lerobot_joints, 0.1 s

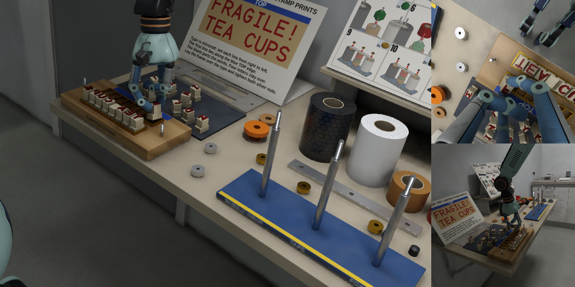R joints 0 18 114 -17 46 -78, 389 -53 76, -11 -21 -97, -3 98 -21, 27, tips 0 28 102, 16 9 146, -16 9 147. Torso joints 230. Base. Camera -232 -695 589, 66 50 -56, 66 -74 11
{"j1.pos": 0.0, "j2.pos": 17.9, "j3.pos": 114.1, "j4.pos": -17.1, "j5.pos": 45.9, "j6.pos": -78.5, "grip.pos": 19, "thumb_x.pos": 0.0, "thumb_y.pos": 28.4, "thumb_z.pos": 102.3, "index_x.pos": 15.9, "index_y.pos": 8.6, "index_z.pos": 146.0, "middle_x.pos": -15.8, "middle_y.pos": 8.5, "middle_z.pos": 146.7, "t1.pos": 230.0, "forward.pos": 0.0, "left.pos": 0.0, "turn_left.pos": 0.0}

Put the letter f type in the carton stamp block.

{"j1.pos": -0.1, "j2.pos": 17.8, "j3.pos": 114.6, "j4.pos": -17.8, "j5.pos": 45.0, "j6.pos": -77.6, "grip.pos": 8, "thumb_x.pos": 0.0, "thumb_y.pos": 28.4, "thumb_z.pos": 102.3, "index_x.pos": 6.0, "index_y.pos": 7.9, "index_z.pos": 142.4, "middle_x.pos": -5.2, "middle_y.pos": 7.4, "middle_z.pos": 142.9, "t1.pos": 230.0, "forward.pos": 0.0, "left.pos": 0.0, "turn_left.pos": 0.0}
